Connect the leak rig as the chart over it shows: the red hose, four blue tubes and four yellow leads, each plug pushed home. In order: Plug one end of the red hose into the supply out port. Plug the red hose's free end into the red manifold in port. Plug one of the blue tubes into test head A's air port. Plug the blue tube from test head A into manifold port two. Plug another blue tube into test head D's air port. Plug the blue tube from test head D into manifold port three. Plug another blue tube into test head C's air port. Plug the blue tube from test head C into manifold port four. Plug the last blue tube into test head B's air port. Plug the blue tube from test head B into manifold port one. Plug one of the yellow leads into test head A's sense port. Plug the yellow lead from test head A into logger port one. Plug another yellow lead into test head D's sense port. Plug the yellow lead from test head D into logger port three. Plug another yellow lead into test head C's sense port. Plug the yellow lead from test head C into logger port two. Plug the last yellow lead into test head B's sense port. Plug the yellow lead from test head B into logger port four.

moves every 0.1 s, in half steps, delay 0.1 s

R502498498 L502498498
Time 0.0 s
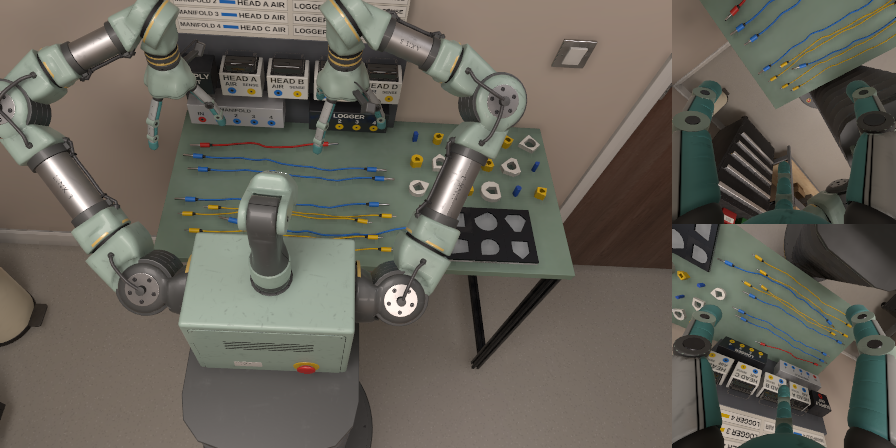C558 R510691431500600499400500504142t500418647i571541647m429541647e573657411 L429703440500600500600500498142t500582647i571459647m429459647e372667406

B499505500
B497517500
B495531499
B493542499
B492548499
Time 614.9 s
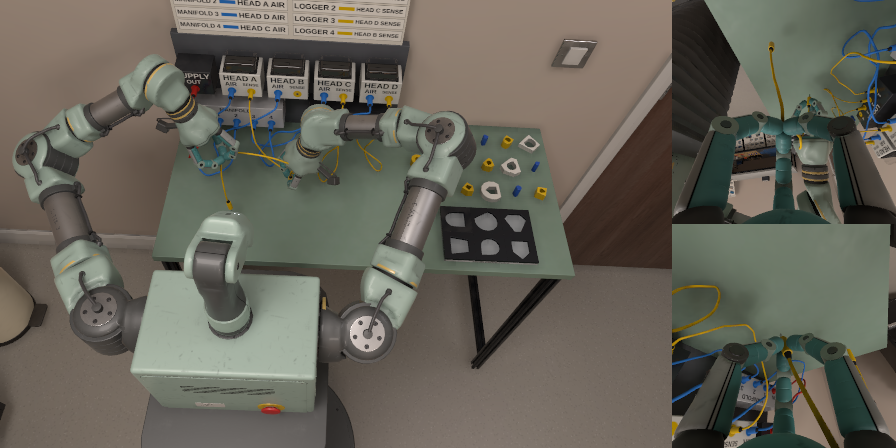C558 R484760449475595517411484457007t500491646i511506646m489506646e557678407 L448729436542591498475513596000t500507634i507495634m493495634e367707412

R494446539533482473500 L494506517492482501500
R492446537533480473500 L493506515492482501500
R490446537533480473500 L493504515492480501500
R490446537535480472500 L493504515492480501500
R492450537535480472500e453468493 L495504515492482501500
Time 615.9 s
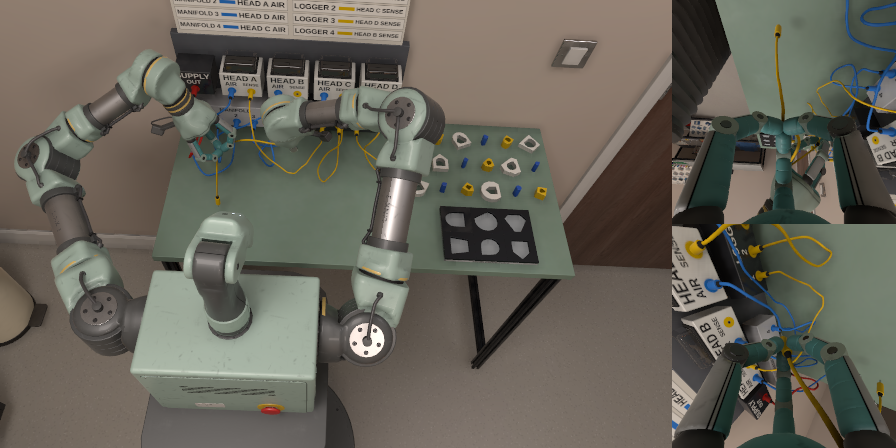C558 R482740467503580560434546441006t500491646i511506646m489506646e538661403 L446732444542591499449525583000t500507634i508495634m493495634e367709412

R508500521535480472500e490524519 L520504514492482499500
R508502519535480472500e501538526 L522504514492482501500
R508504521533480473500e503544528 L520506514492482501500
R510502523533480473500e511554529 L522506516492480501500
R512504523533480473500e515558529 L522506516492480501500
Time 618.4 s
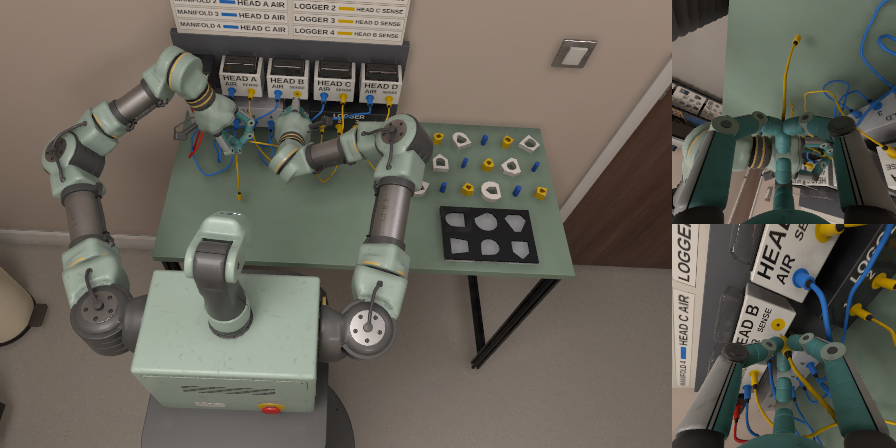C558 R485746491502526597490596474006t500491646i511506646m489506646e541692417 L455736451543590499423537552000t500507634i508495634m493495634e377712417

hold
hold
hold
hold
hold
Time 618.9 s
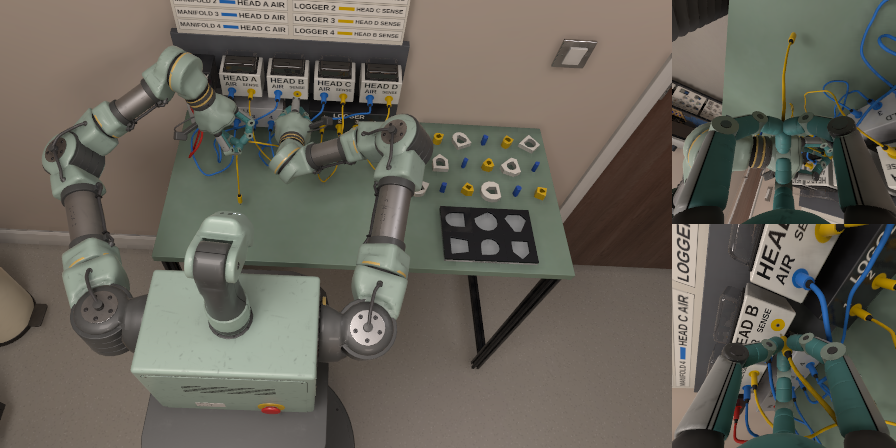C558 R485746491502526597490596474006t500491646i511506646m489506646e541692417 L455736451543590499423537552000t500507634i508495634m493495634e377712417

hold
hold
hold
hold
hold
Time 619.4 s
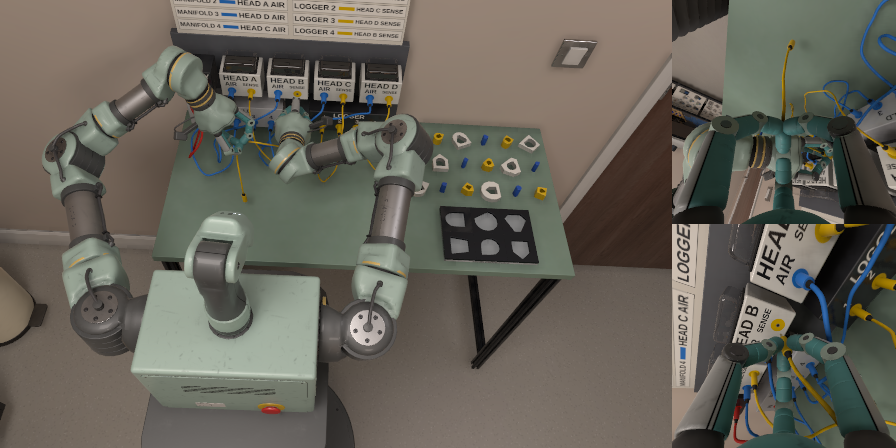C558 R485746491502526597490596474006t500491646i511506646m489506646e541692417 L455736451543590499423537552000t500507634i508495634m493495634e377712417

Rt500507497i485495492m515494492
hold
hold
hold
hold
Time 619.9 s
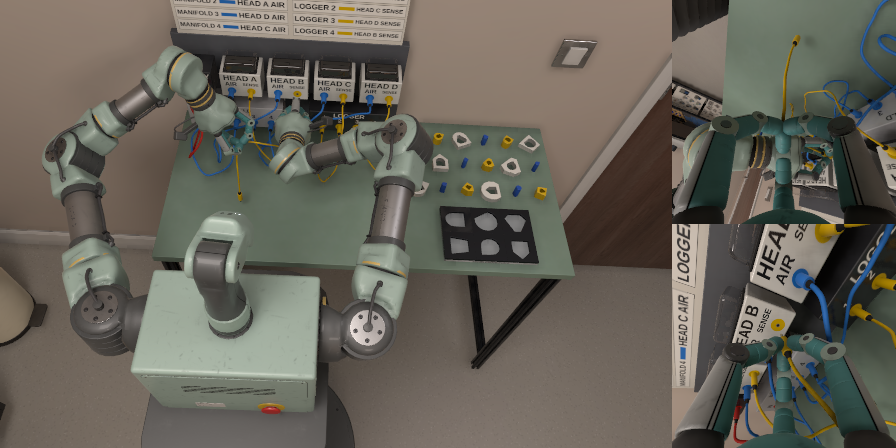C558 R485746491502526597490596474007t500491646i511507646m489506646e541692417 L455736451543590499423537552000t500507634i508495634m493495634e377712417

hold
hold
hold
hold
hold
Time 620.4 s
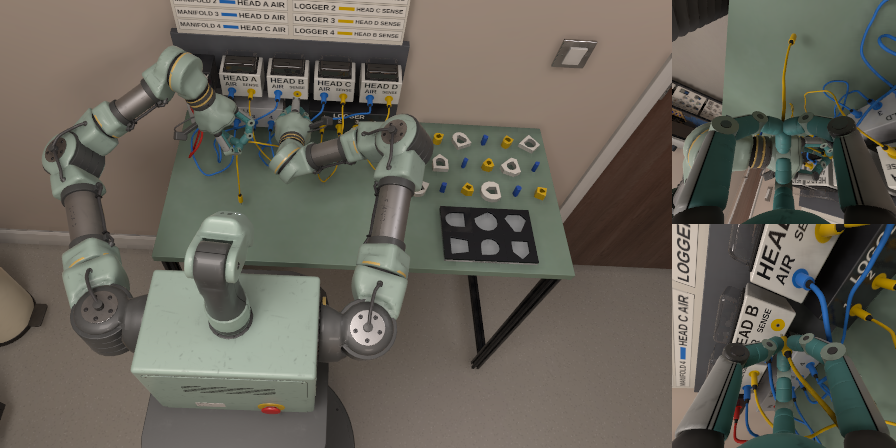C558 R485746491502526597490596474007t500491646i511507646m489506646e541692417 L455736451543590499423537552000t500507634i508495634m493495634e377712417

hold
hold
hold
hold
hold
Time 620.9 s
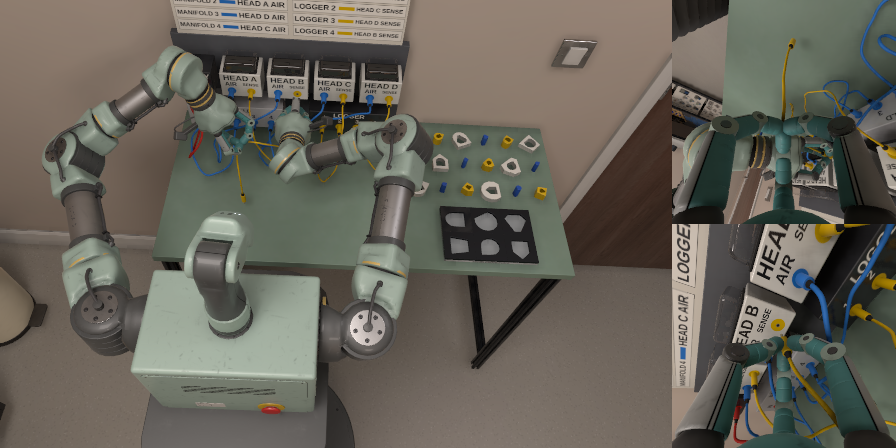C558 R485746491502526597490596474007t500491646i511507646m489506646e541692417 L455736451543590499423537552000t500507634i508495634m493495634e377712417

hold
R501496510506502499500 L501498508
R502496522512506501500 L502498518
R503498526512506501500 L502498522
R502498520 L502496516
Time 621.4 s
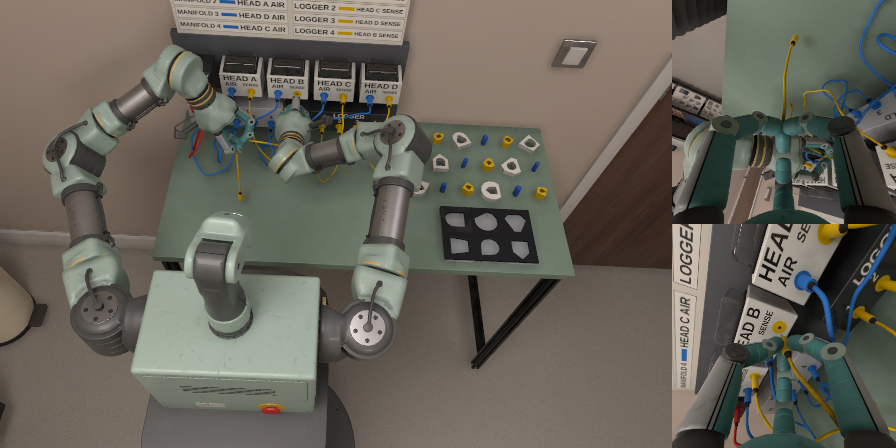C558 R485745493503523597490597477007t500491646i511507646m489506646e540694417 L455736452543590499423537552000t500507634i508495634m493495634e378712417

R503498512 L501496510
R503498508 L501496506
R502498504t500509495i487492492m513492492 L500496502
hold
hold
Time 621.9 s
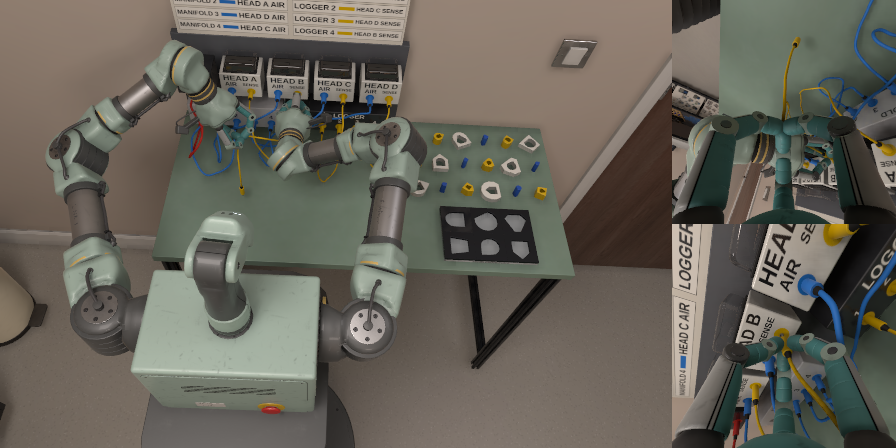C558 R485746496505520598489597480006t500491646i511507646m489506646e539696418 L455736455543590499423537552000t500507634i508495634m493495634e379711418

hold
hold
hold
hold
hold
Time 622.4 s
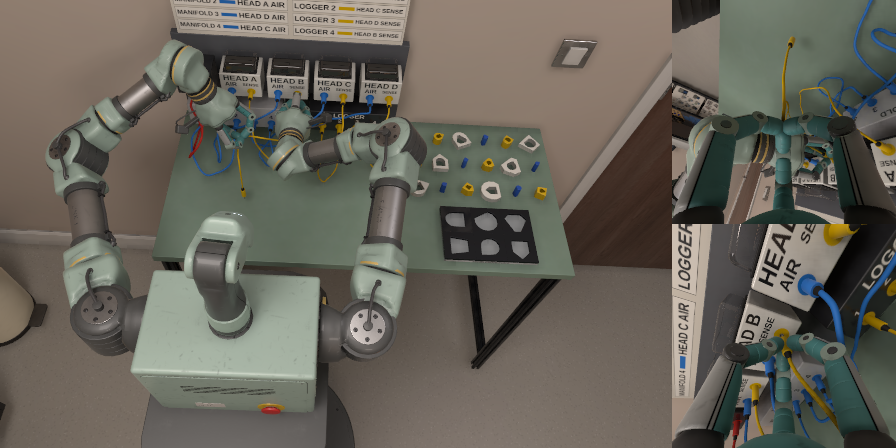C558 R485746496505521598489597480006t500492646i511506646m489506646e539696418 L455736456543590499423537552000t500507634i508495634m493495634e379711418

hold
hold
hold
hold
hold
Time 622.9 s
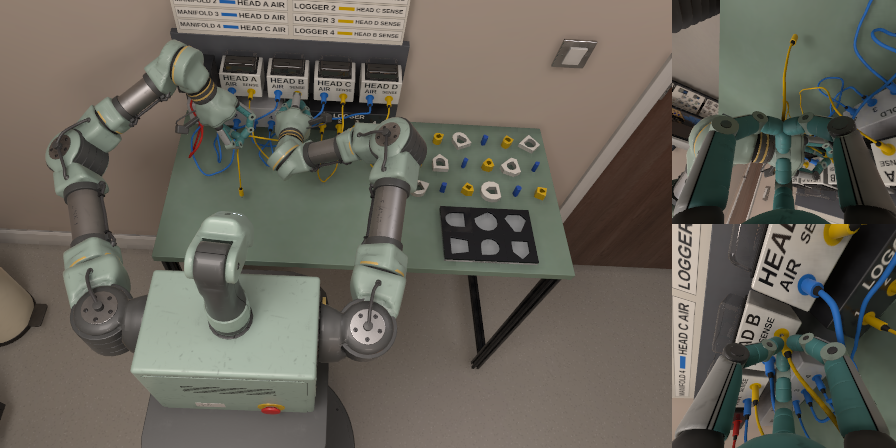C558 R485746496505521598489597480006t500492646i511506646m489506646e539696418 L455736456543590499423537552000t500507634i508495634m493495634e379711418

hold
hold
hold
R503496508t500512494i484491490m517491490 L501496506t500493495i492505494m508505494
R502496518t500519488i475486482m525486482e502512502 L499496514t500489491i486509488m514509488
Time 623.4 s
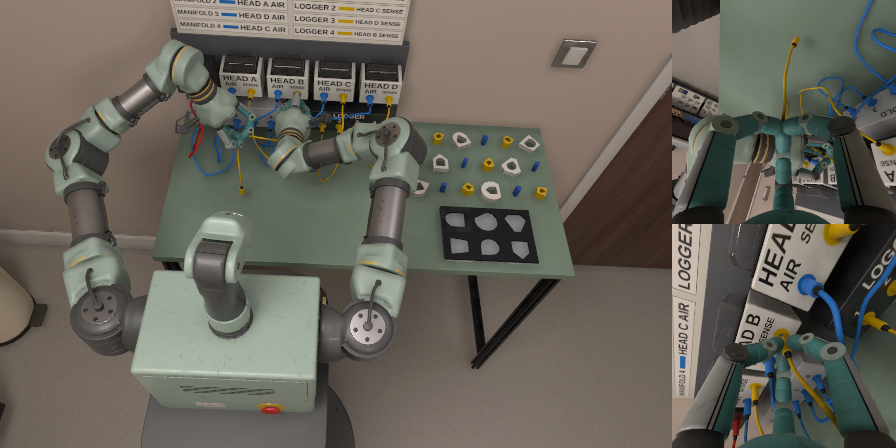C558 R485746496505521598489597480006t500492646i511506646m489506646e539696418 L455736456543590499423537552000t500507634i508495634m493495634e379711418

R502496524t500521486i472484478m528484478e502522504 L500496518t500484487i480512481m519512481
R505496526t500521486m528484478e504524504 L500498518t500483486i479512480m520512480
R504496522e504516502 L501498514
R504498518 L501500508i479512480
R503498510 Lm520513480
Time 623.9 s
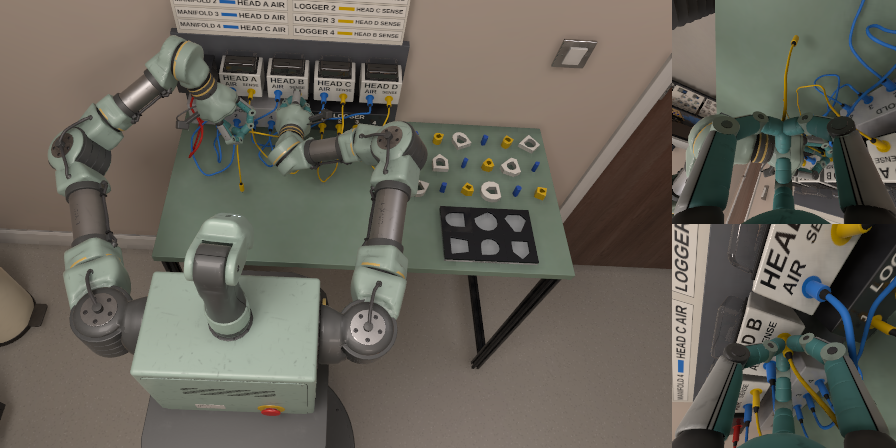C558 R485745499505521598489597480004t500493645i510506646m489505645e540699419 L455735459543590499423537552000t500507634i507495634m493495633e381710418

R503498506 L500500496
R504498500 L499498492
R504498496 L501498488
R503498494
hold
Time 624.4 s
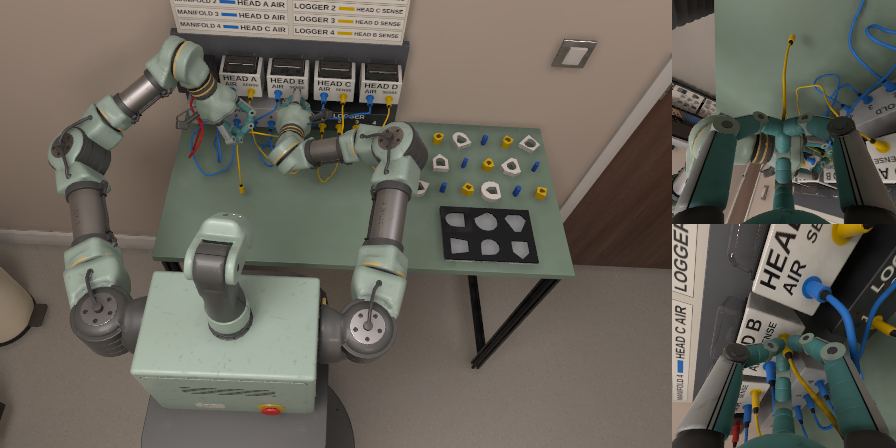C558 R485745499505521598489597480004t500493645i510506646m489505645e540699419 L455735459543590499423537552000t500507634i507496634m493495634e381710418

R502498496
hold
hold
hold
hold
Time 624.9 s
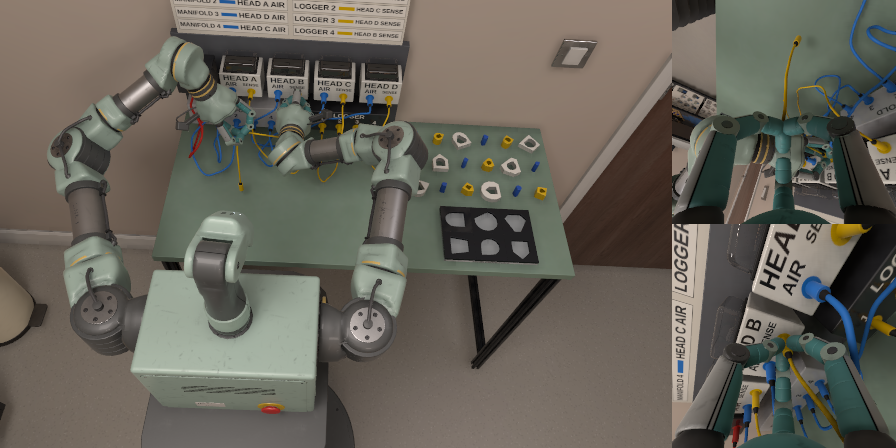C558 R485745499505520598489597480004t500493645i510506646m489505645e540699419 L455736458543590499423537552000t500507634i507496634m493495634e380710418

L502496496
hold
hold
L502496496
hold
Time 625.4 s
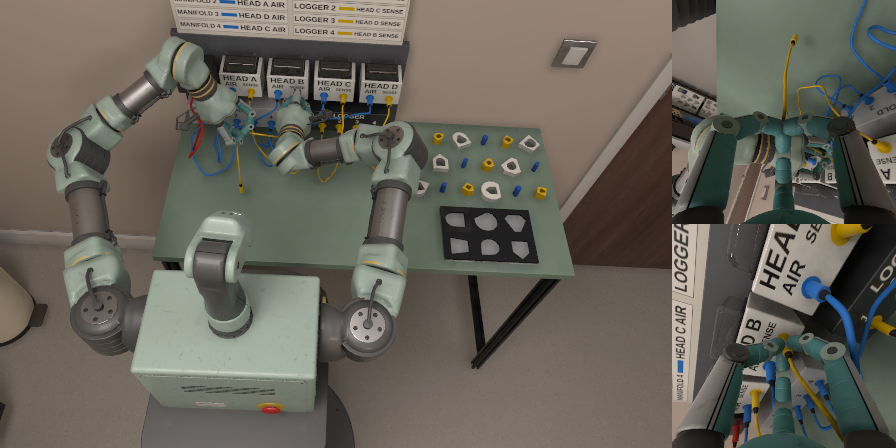C558 R485745499505520598489597480004t500493645i510506646m489505645e540699418 L455735458543590499423537552000t500507634i507496634m493495634e380710418

hold
hold
hold
hold
hold
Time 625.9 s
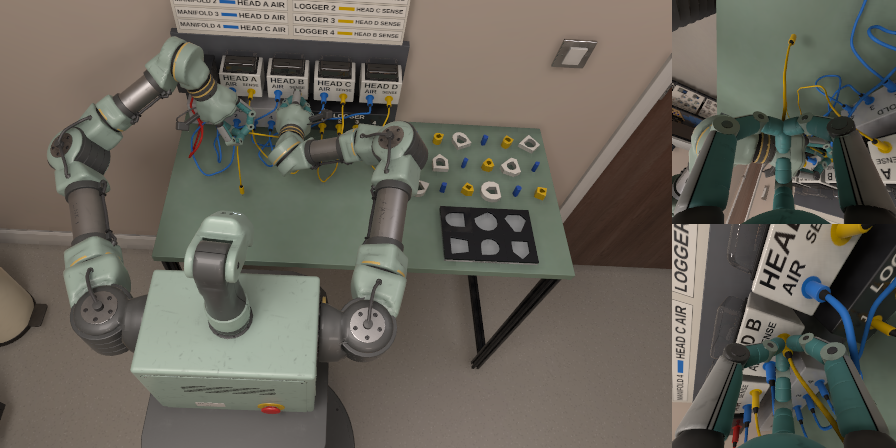C558 R485745499505520598489597480004t500493645i510506646m489505645e540699418 L455735458543590499423537552000t500507634i507496634m493495634e380710418

hold
hold
hold
hold
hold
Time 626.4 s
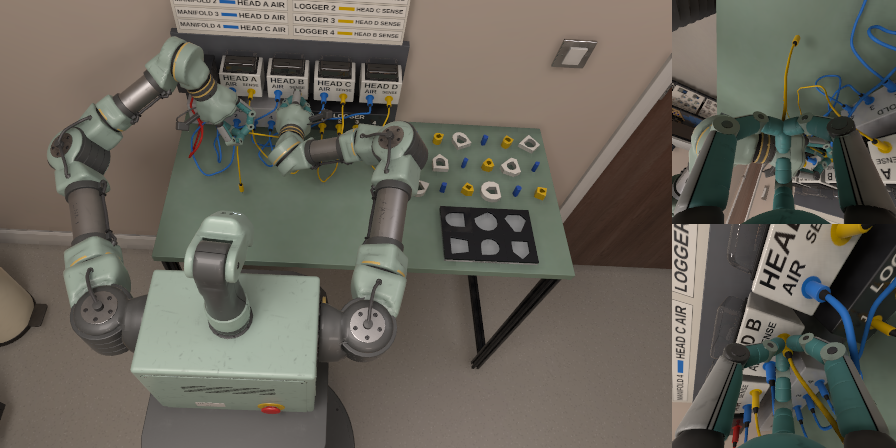C558 R485745499505520598489597480004t500493645i510506646m489505645e540699418 L455735458543590499423537552000t500507634i507496634m493495634e380710418

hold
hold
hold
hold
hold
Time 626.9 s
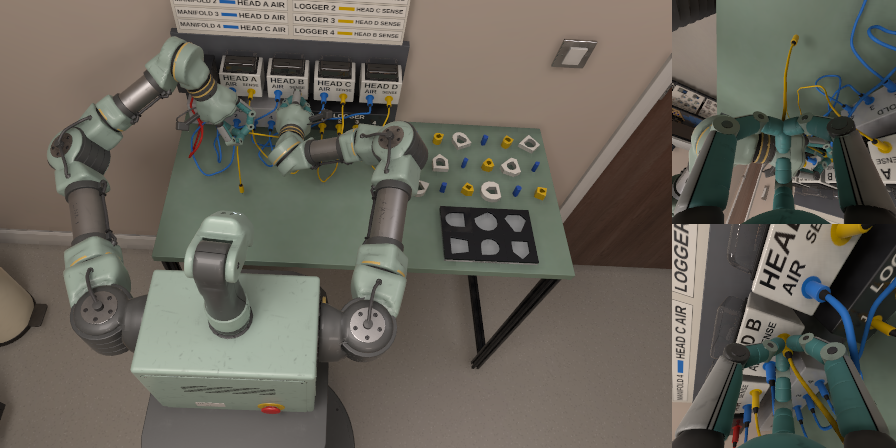C558 R485745499505520598489597480004t500493645i510506646m489505645e540699418 L455735458543590499423537552000t500507634i507496634m493495634e380710418

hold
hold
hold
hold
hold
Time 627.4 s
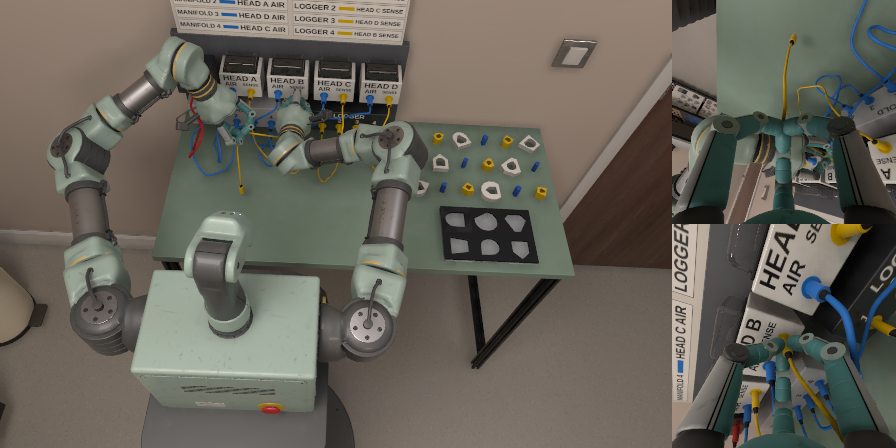C558 R485745499505520598489597480004t500493645i510506646m489505645e540699418 L455735458543590499423537552000t500507634i507496634m493495634e380710418

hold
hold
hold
Rt500518488i474485480m526487481
Rt500505495i487493491m513494491
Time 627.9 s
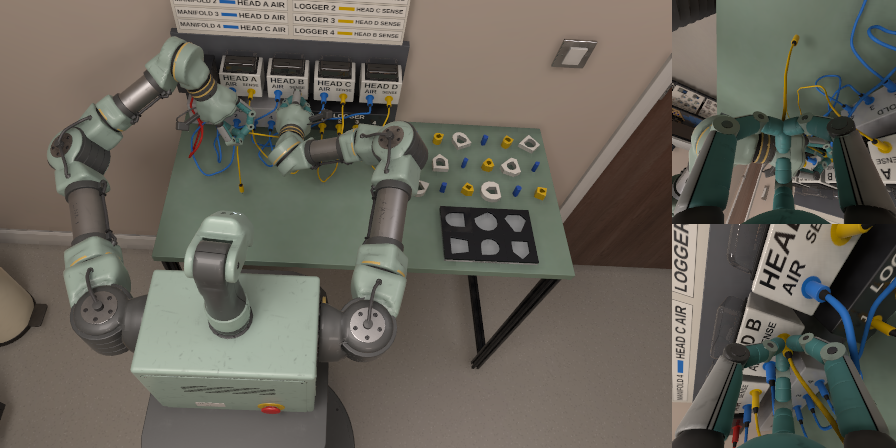C558 R485745499505520598489597480004t500493645i510506646m489505645e540699418 L455735458543590499423537552000t500507634i507496634m493495634e380710418

Rt500488500i505503499m496504499
Rt500482502i512508501m488509501
Rt500481503i513509502m487510502
Rt500490502i512508502m490507502
Rt500498500i509505501m496502501
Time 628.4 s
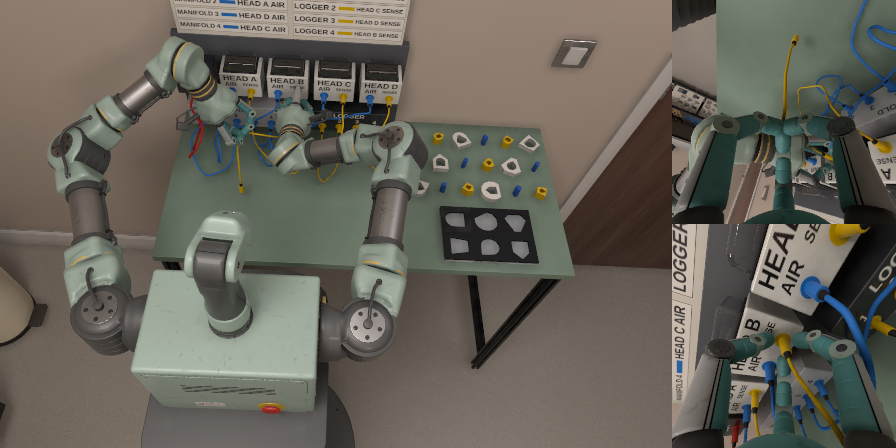C558 R485746499505521598489597480030t500476647i519511646m480512646e540699418 L455735458543590499423537552000t500507634i507496634m493495634e380710418

hold
Ri503502500m501499500
Ri501501500
R501490488498500500500i499500500
R501474470496502504500i498500500
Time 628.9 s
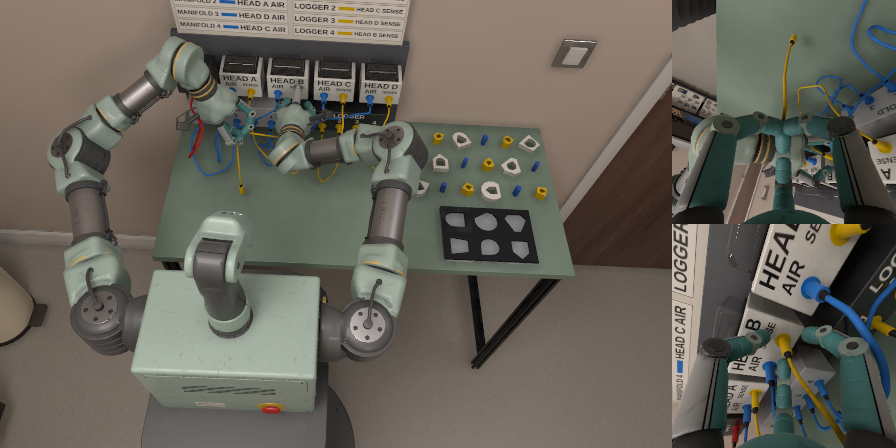C558 R485745499505521598489597480041t500474647i528516647m477513647e540699418 L455735458543590499423537552000t500507634i507496634m493495634e380710418

R501454452493504509500t500491500i506504499m493504500
R502438439488506517500t500489500i510506499m489506500
R504428437480510522500i507504500m489506500
R506424435475512529500i502501500m495503500
R509428433471514531500i499499500
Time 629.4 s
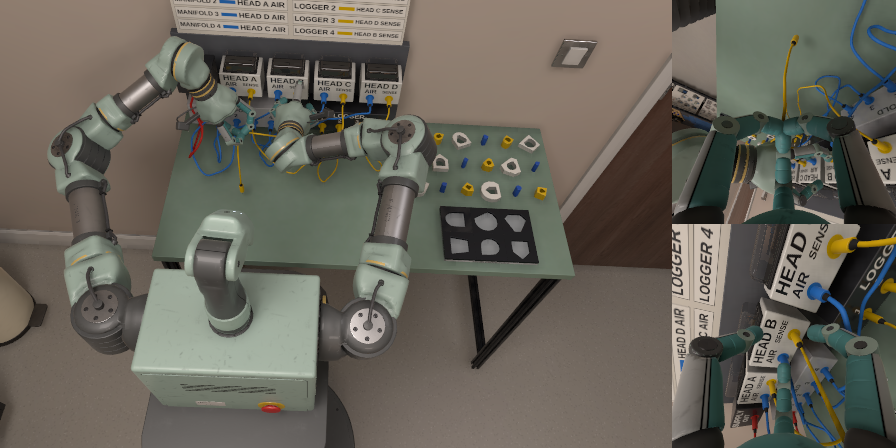C558 R486738493506526596482595476056t500465647i533519646m470517647e544691416 L455735458543590499423537552000t500507634i507496634m493495634e380710418

R518436436469514533500e533436467
R529458447469514535500i499499500e539452468
R540480454469514535500
R552496455469514535500
R558508454469514533500
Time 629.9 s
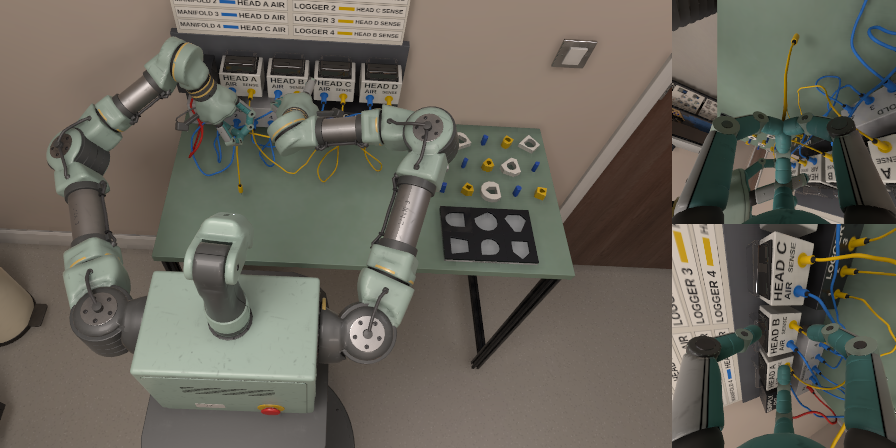C558 R490726479506549587455579458060t500463647i533519646m467519647e552678409 L455735458543590499423537552000t500507634i507496634m493495634e380710418

R561512452469516533500 L504498496
R561514450469516533500 L505496493500498500500
R561516450469516535500 L511498491498494500500
R559516450469514535500 L523498488496490500500
R559516450471514533500 L539498484492484501500
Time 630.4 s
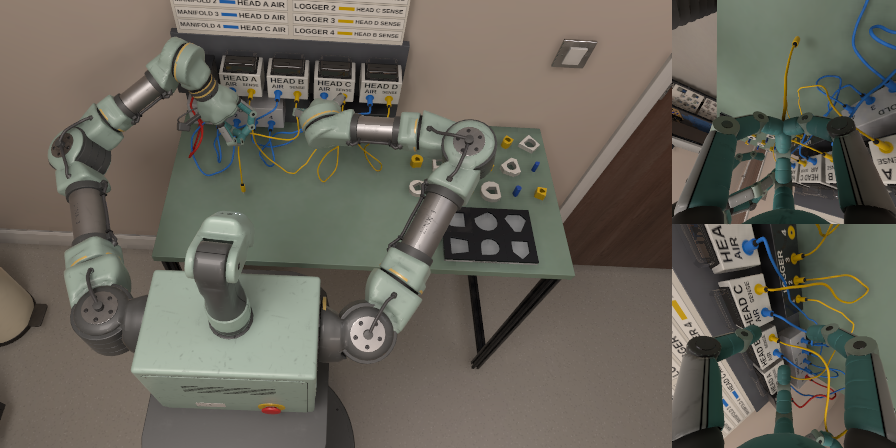C558 R502729469501567574434556450060t500463647i533519646m467519647e569679400 L456735458543590499423537551000t500507634i507496634m493495634e381710418

R559516452471514533500 L554498478490478501500
R559516452469514533500 L564498473488474499500
R560514454469514535500 L569498471486470499500
R560516454469516533500 L571498471486470499500
R559518452469516533500 L571500471486470499500
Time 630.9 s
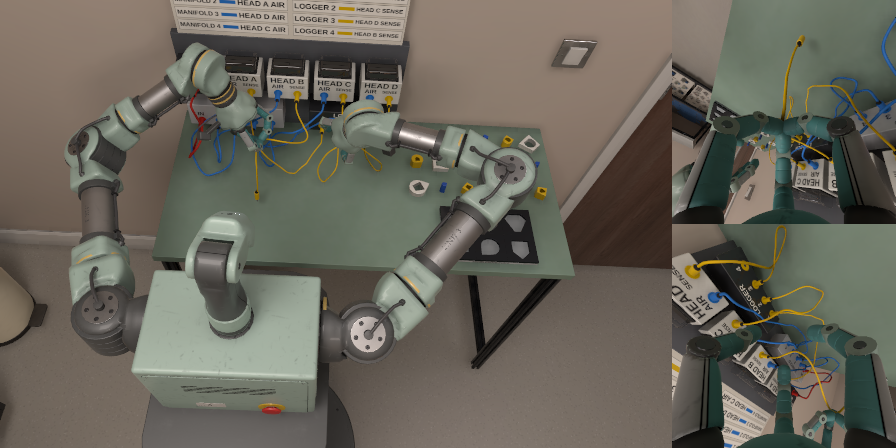C558 R515734459489581558418525449060t500463647i533519646m467519647e585684389 L466736454543591499416540537000t500507634i507496634m494495634e388712421

R555520452469514533500 L564502473488472499500t500483485
R546522455469514533500 L554506476490476499500
R532526461471514533500 L538510482492482501500
R517534466471514533500 L523516488
R503544472469514533500 L511520493498494500500
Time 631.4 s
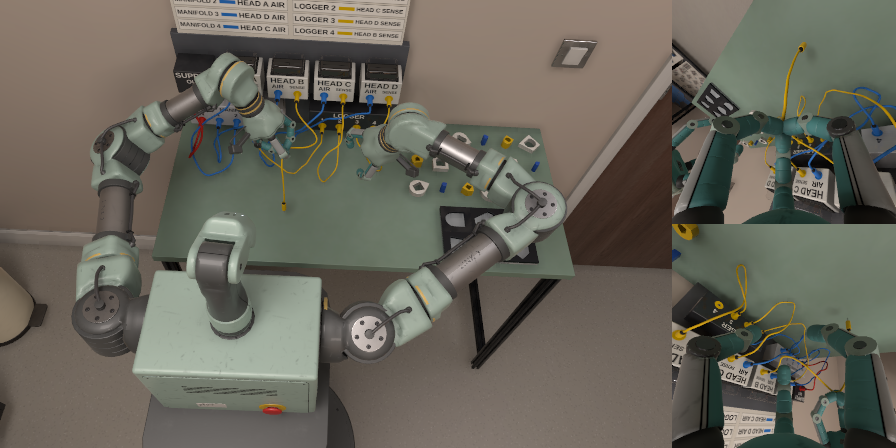C558 R527739448470587539410488458060t500463647i533519646m467519647e597692377 L481737448542591499410542513000t500507634i507496634m494495634e399714423

R487552475469516535500 L504524496
R478558478469516535500 L504524498
R472560479471516533500 L510520497e514526501
R472560479471514533500 L520514496e522518502
R472562479471514533500 L528510495i479512479
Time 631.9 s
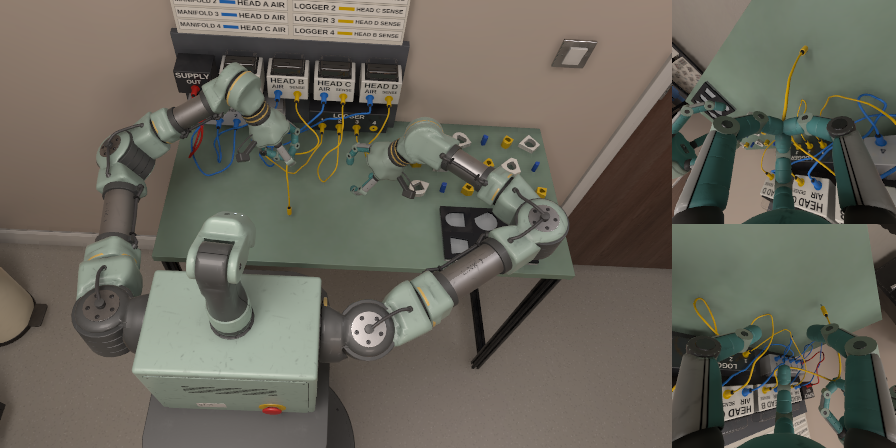C558 R526750443453585525413460473060t500463647i533519646m467519647e600701375 L483742448542591500410542510000t500507634i507496634m494495634e400718423

R474562479469514535500 L536506496
R472562477469514535500 L540504496
R472562477471514533500 L536500496
R472560477471516533500e498550504 L522498498
R476550480475514529500e497538506
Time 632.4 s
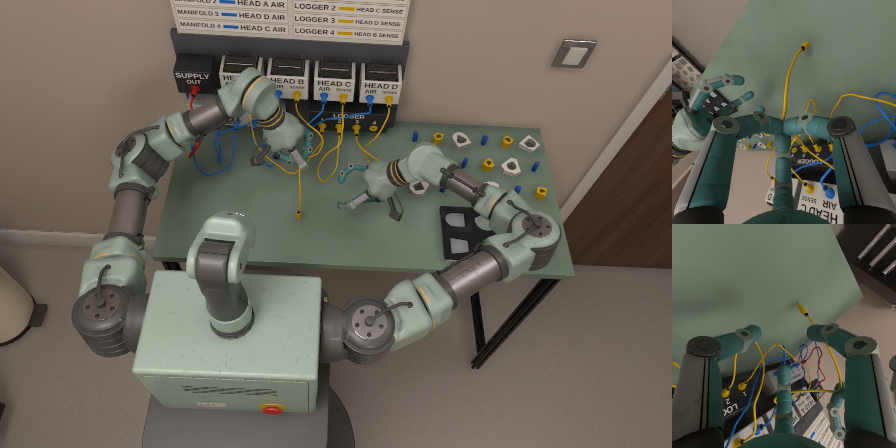C558 R519765438433573512426433496060t500463647i533519646m467519647e601711375 L491744447542591499410542511000t500507634i507496634m494495634e407719424

R483530488e496526504
hold
hold
hold
hold
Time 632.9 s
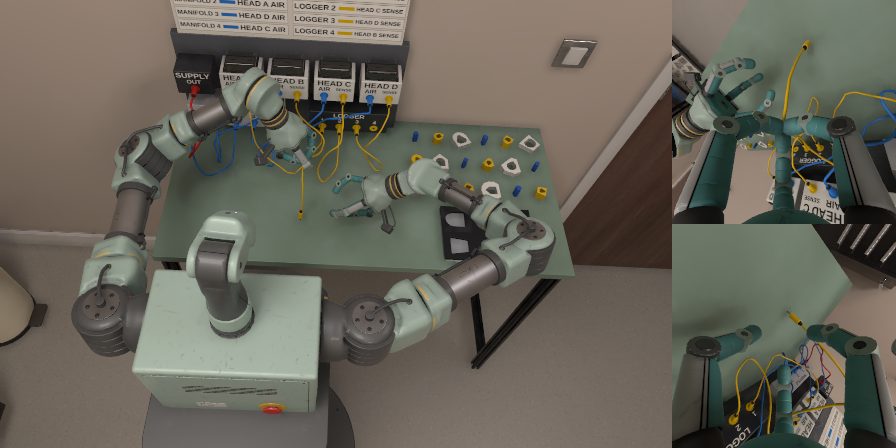C558 R515772435424565508436424509060t500463647i533519646m467519647e601716375 L493744447542591499410542511000t500507634i507496634m494495634e408719424

hold
hold
R496496496 L496496498
hold
hold
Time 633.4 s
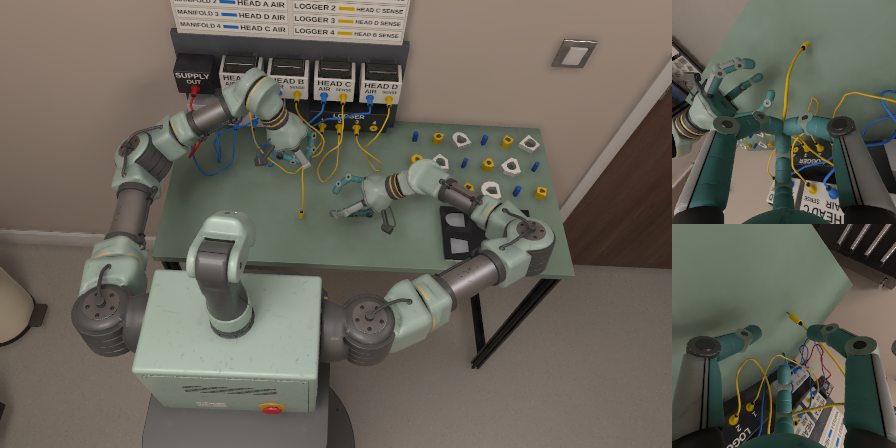C558 R515772435424565508436424509060t500463647i533519646m467519647e601716375 L493744447542591499410542511000t500507634i507496634m494495634e408719424

hold
hold
R498496498
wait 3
R478508496497506486500t500503500i498499500m502498500
R457518496495512474500t500505500i496498500m505497500
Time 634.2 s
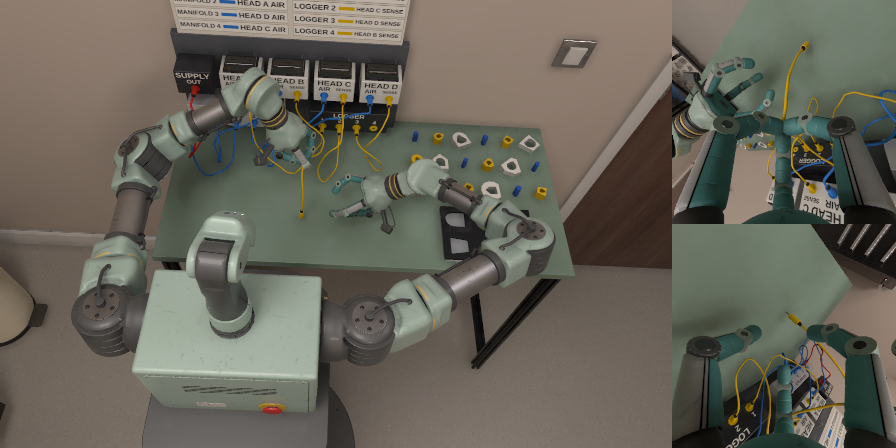C558 R515772435424565508436424509060t500463647i533519646m467519647e601716375 L492744447542591499410542511000t500507634i507496634m494495634e408719424

R439526494494516464500t500505500i496498500
R435528494494518462500t500505500i496498500m505497500e442438578
R437528496494516464500t500504500i496498500m505497500
R441526498495516468500i496498500
R444522502497512474500t500503499i496498499m504498499
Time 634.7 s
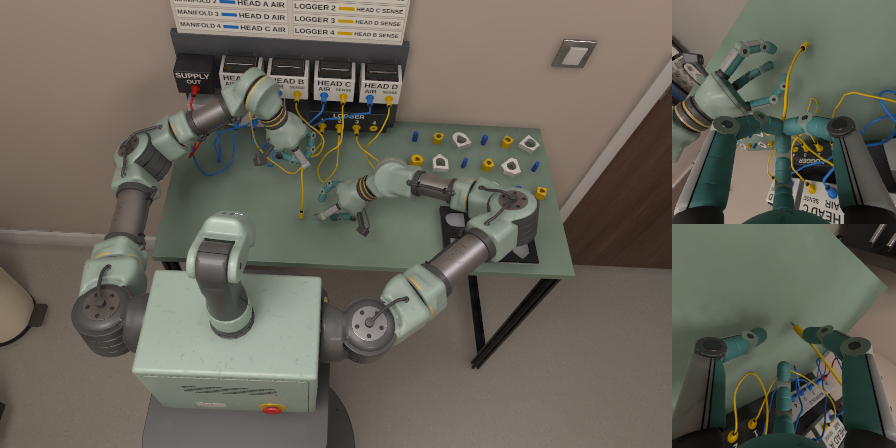C558 R504778435442581512421441519046t500470647i528516646m473515647e592706388 L492744447542591499410542511000t500507634i507496634m494495634e408719424

R442518504498510480500t500501500i498499500m501500500
R441514508499506488500
R443510510
R458506506
hold
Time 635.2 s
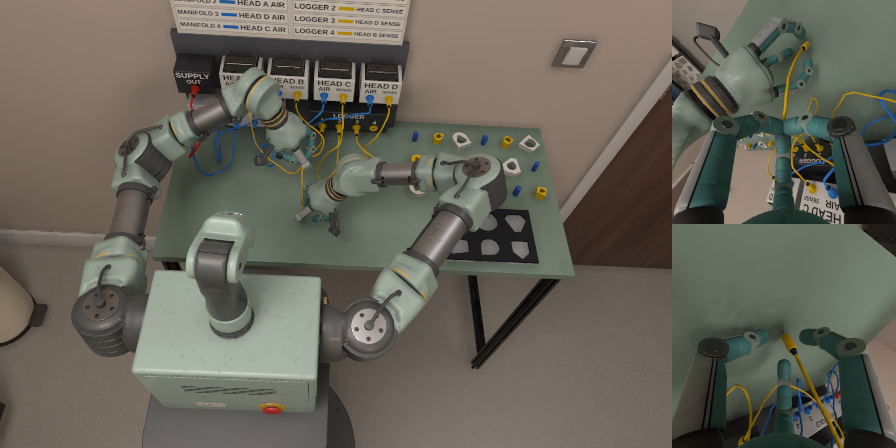C558 R493782437455588514416453525041t500472646i525514646m476514647e577701402 L492744447542591499410542511000t500507634i507496634m494495634e408719424

hold
Rt500504500i497498500m504498500
Rt500505500m504497500
Rt500505500i496498500m504497500
Rt500505500i496498500m505497500 L496498498
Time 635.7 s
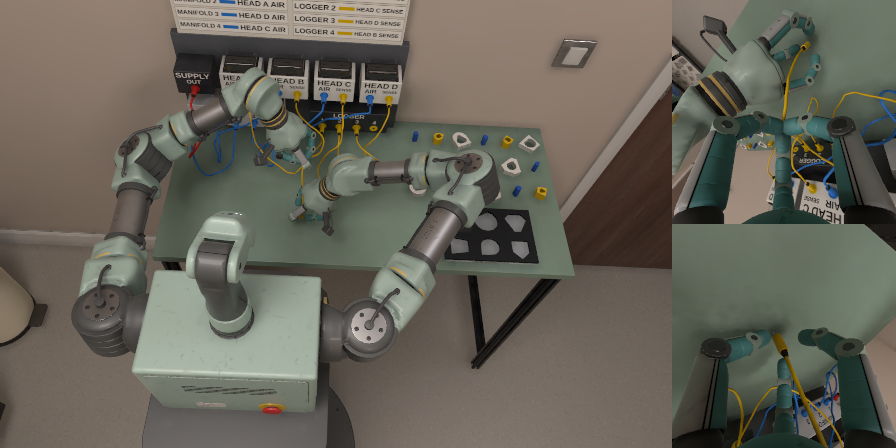C558 R490783437455588514416453525035t500475647i523513646m478513647e575701403 L492744447542591499410542511000t500507634i507496634m494495634e408719424

Rt500505500i496498500m505497500
Rt500505500i496498500m505497500
Rt500505500i496498500m505497500
Rt500505500i496497500m505497500
Rt500505500i496497500m505497500
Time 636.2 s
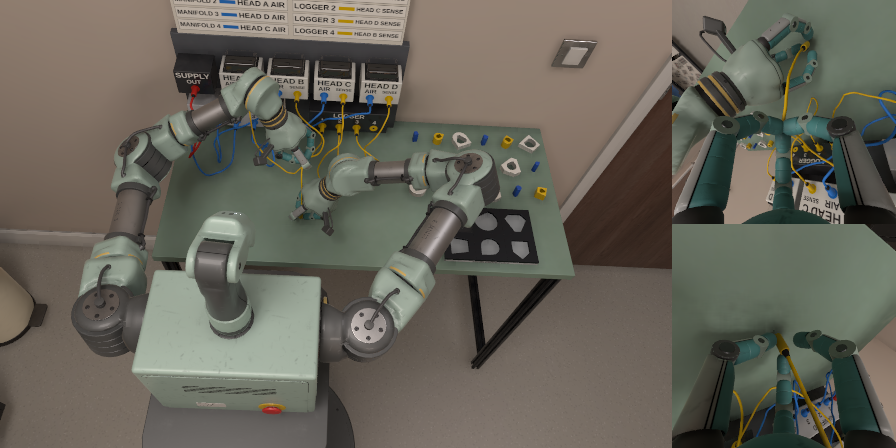C558 R490783437455588514416453525022t500482647i518511646m484509647e575701403 L492744447542591499410542511000t500507634i507496634m494495634e408719424

Rt500505500i496497500m505497500
Rt500505500i496498500m505497500
Rt500505500i496498500m505497499
Rt500502498i496498498m505497497
R498498498t500506496i491494494m510494493
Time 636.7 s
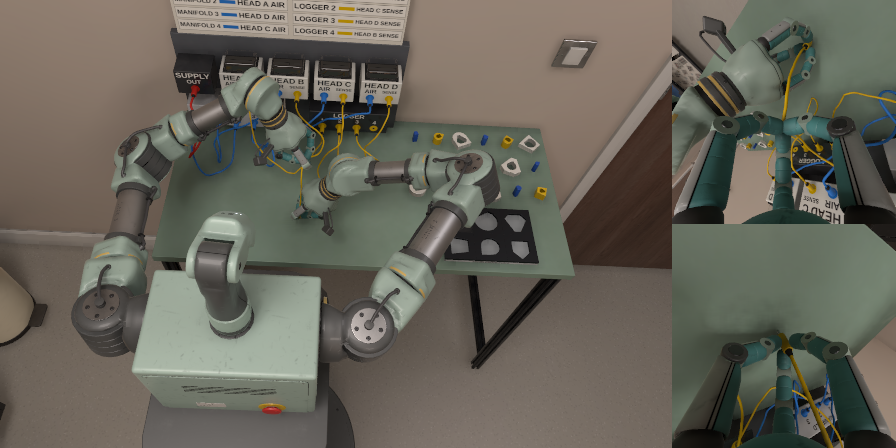C558 R490783437455588514416453525010t500489647i513508647m490506648e575701403 L492744447542591499410542511000t500507634i507496634m494495634e408719424

Rt500510494i486492491m514492490
hold
Rm513494492
hold
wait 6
R508478499509492489500 L490490497
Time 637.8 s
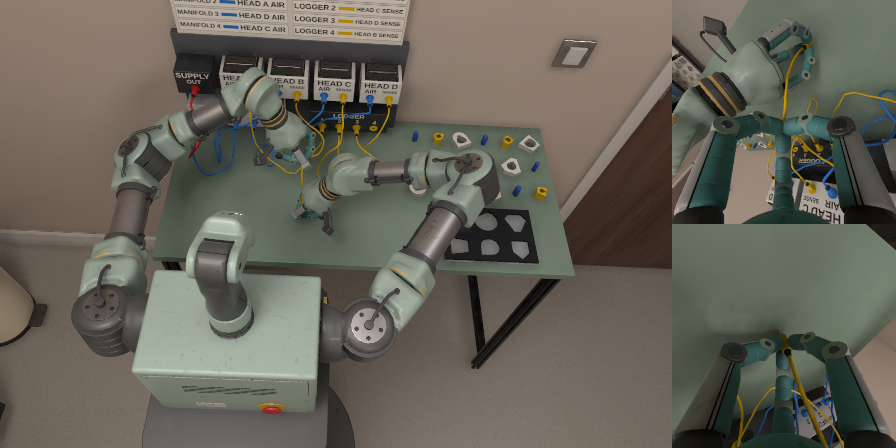C558 R490783437455588514416453525007t500489646i512506646m491504646e575701403 L492744447542591499410542511000t500507634i507496634m494495634e408719424

R520458500516484478500 L481486496t500484486i479512480
R526446503523478470500m513495493 L479482496t500493496i489507492m511507492
R528446503523476468500 L483484496t500517509i511494508m488494508
R527450507523476468500 L488486497t500533512i529483513m470484513
R529456511523478470500e481444494 Lt500534511i532481512m467481512
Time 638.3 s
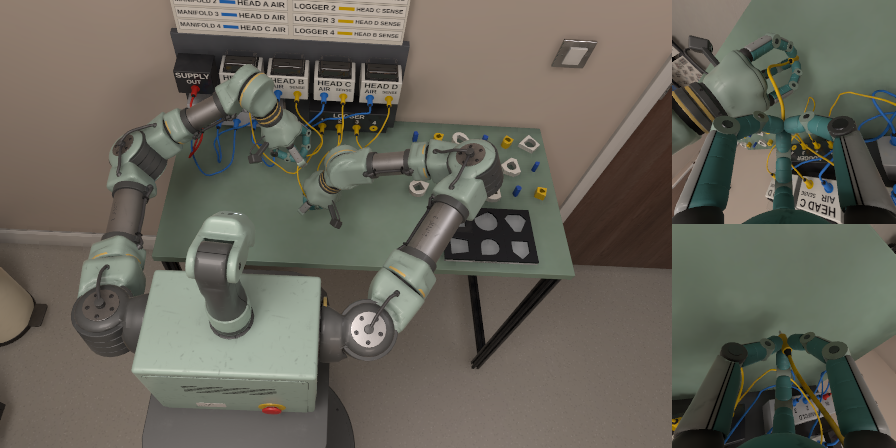C558 R495776438466592520407464511007t500489646i512506646m491504646e573692402 L490742447542591500410542511001t500509636i508496635m493496635e406718424

R531460513523478470500 L500492498t500522504m477487506
R535462513523478470500 L506488495i510495501
R541464510523478470500 L501472494t500503499
R549468507525476469500e512484483 L491452495t500502500
R557472506525476467500e526502481 L475428494
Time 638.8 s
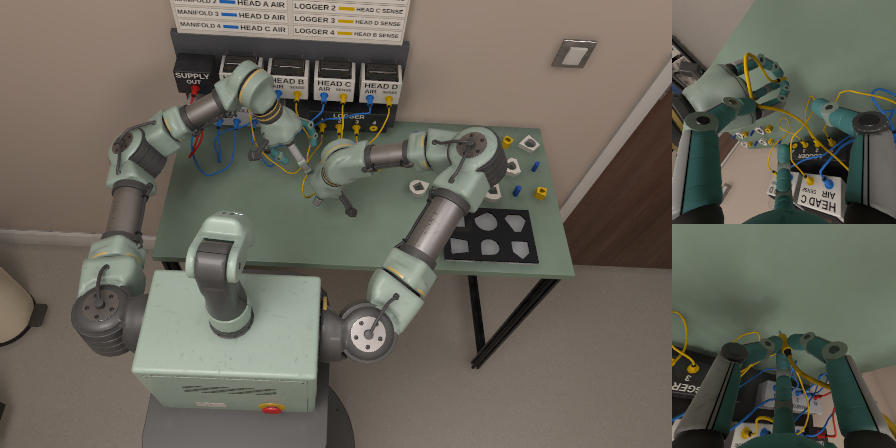C558 R504767442485593533401488488007t500490646i512506646m491504646e571681400 L489739447542591499410542511073t500544646i539478647m461477647e406716424

R563476506525476467500 L463410496500502500500t500501500
R565476508525478467500 L457408492502508500500
R567476507525478467500e536512474 L457418492504514502500
R567476507525476467500e543524472 L459440488506524503500
R567478507525476467500e547526469 L463458488509532505500
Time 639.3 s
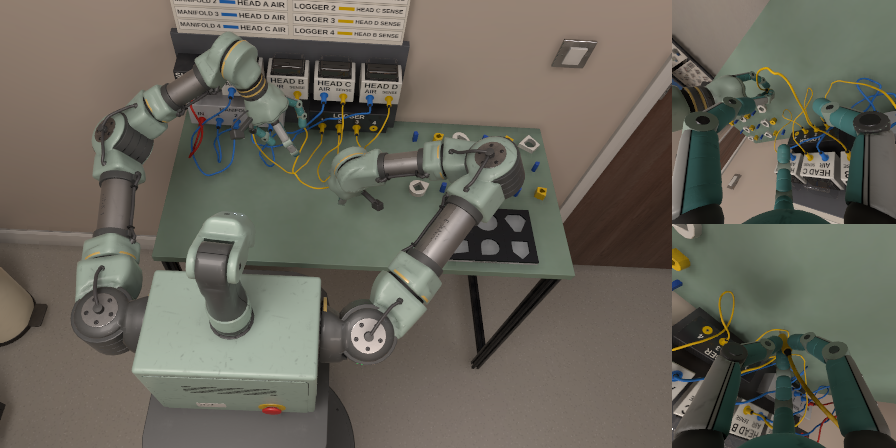C558 R518762444499587549406516470007t500490646i512506646m491504646e578681394 L482721446542591499410542516074t500545647i539478647m461477647e402704423

R563482508525476467500e543528472 L466476485513538505500
R557484510525476467500e540542476 L466486483515542507500
R544490514525478467500 L466492479515544507500
R530496517525478469500 L468494479515546507500
R516502518525476469500 L468494479515546507500
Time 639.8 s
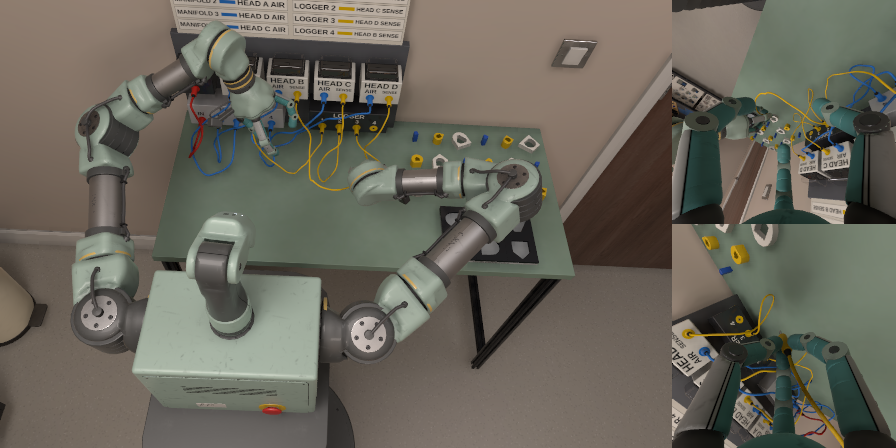C558 R531758447508577563418541460007t500490646i512506646m491504646e588688388 L475717443537593496417536542074t500545647i539478647m461477647e397696421

R510506521525476467500m513496493e503544512 L468494481515546507500
R506508521525476467500e505554512 L468494479513544507500
R506506523525476467500e505552510 L470494479513544507500
R506506521525476469500 L470494477515546507500
R508506523525476469500e510550499 L470492477515546507500
